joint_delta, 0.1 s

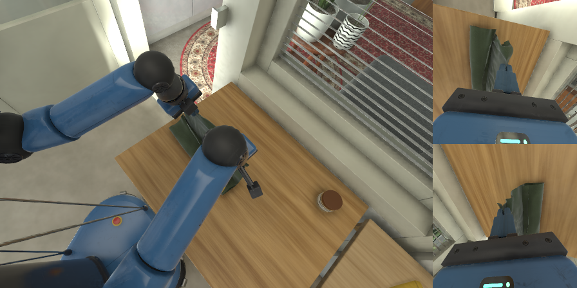R joints -17 3 109 -7 -89 -74, 520 -110 138, 40 0 -92, -92 0 -40, 2. L joints -21 4 111 -8 -92 -71, 514 87 151, 40 0 -91, 91 0 40, 2. Torso joints 733. Base. Camera 293 -200 679, 35 27 -90, 76 -65 9

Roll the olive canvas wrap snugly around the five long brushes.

R500500501500499500498 L500500500499500500498
